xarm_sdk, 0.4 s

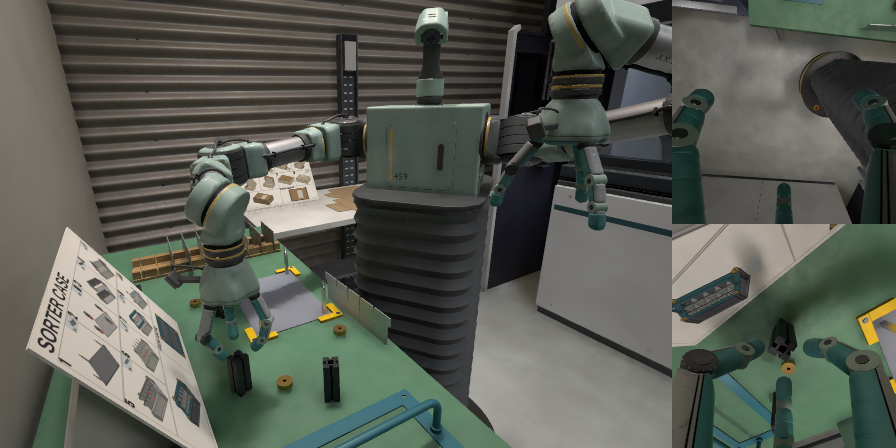R 594 -173 97, 0 0 -100, -99 16 0, 45, tips 0 -31 146, 27 15 147, -27 15 147. L 362 272 320, 0 0 -100, 0 -100 0, 142, tips 0 82 147, 71 -41 147, -71 -41 147. Base. Camera 981 210 472, -85 -42 -32, -44 90 -3
right.set_servo_cartesian([594.5, -172.8, 97.3, 179.9, 0.1, -98.9])
right.set_gripper_position(271)
right.move_thumb(0.0, -30.6, 146.4)
right.move_index(26.5, 15.3, 146.6)
right.move_middle(-26.5, 15.3, 146.6)
left.set_servo_cartesian([362.1, 271.7, 319.7, 179.9, 0.1, 0.1])
left.set_gripper_position(850)
left.move_thumb(0.0, 82.0, 146.6)
left.move_index(71.1, -41.1, 146.5)
left.move_middle(-71.1, -41.0, 146.5)
base.move(0.0, 0.0, 0.0)

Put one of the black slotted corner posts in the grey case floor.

right.set_servo_cartesian([596.0, -173.2, 64.4, 179.9, 0.0, -99.3])
right.set_gripper_position(274)
right.move_thumb(0.0, -30.8, 146.1)
right.move_index(26.5, 15.9, 146.7)
right.move_middle(-26.5, 15.9, 146.7)
left.set_servo_cartesian([362.2, 271.7, 319.6, 180.0, 0.1, 0.1])
